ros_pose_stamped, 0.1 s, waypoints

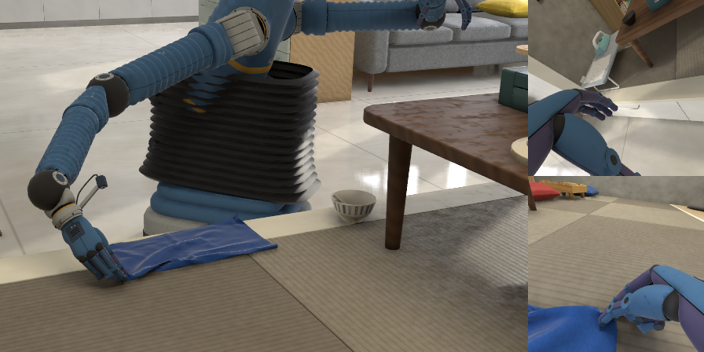R 228 -1189 15, 48 35 -81, 57 -82 -2, 0, tips 16 35 144, 15 50 143, 6 36 77, -9 33 64. L 703 -28 426, 0 0 -100, -100 0 0, 116, tips 15 27 139, 23 -111 142, 6 -111 142, -10 -112 137. Camera 992 -2520 749, -31 90 -32, 94 33 2
right_pose: {position: {x: 0.2284, y: -1.1895, z: 0.0148}, orientation: {x: -0.908, y: -0.281, z: -0.294, w: 0.102}}
right_gripper: {position: 0.0000}
right_thumb: {thumb_x: 0.0165, thumb_y: 0.0352, thumb_z: 0.1435}
right_index: {index_x: 0.0150, index_y: 0.0502, index_z: 0.1427}
right_middle: {middle_x: 0.0063, middle_y: 0.0363, middle_z: 0.0773}
right_ring: {ring_x: -0.0088, ring_y: 0.0329, ring_z: 0.0636}
left_pose: {position: {x: 0.7030, y: -0.0278, z: 0.4262}, orientation: {x: 0.707, y: -0.707, z: 0.000, w: 0.001}}
left_gripper: {position: 0.1162}
left_thumb: {thumb_x: 0.0152, thumb_y: 0.0268, thumb_z: 0.1388}
left_index: {index_x: 0.0230, index_y: -0.1109, index_z: 0.1422}
left_middle: {middle_x: 0.0060, middle_y: -0.1109, middle_z: 0.1421}
left_ring: {ring_x: -0.0105, ring_y: -0.1116, ring_z: 0.1374}

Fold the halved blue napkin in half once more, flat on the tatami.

right_pose: {position: {x: 0.2303, y: -1.1864, z: 0.0284}, orientation: {x: -0.908, y: -0.281, z: -0.293, w: 0.104}}
right_thumb: {thumb_x: 0.0155, thumb_y: 0.0438, thumb_z: 0.1426}
right_index: {index_x: 0.0159, index_y: 0.0407, index_z: 0.1388}
right_middle: {middle_x: 0.0063, middle_y: 0.0363, middle_z: 0.0732}
right_ring: {ring_x: -0.0088, ring_y: 0.0346, ring_z: 0.0586}
left_pose: {position: {x: 0.7031, y: -0.0280, z: 0.4262}, orientation: {x: 0.707, y: -0.707, z: -0.001, w: 0.000}}
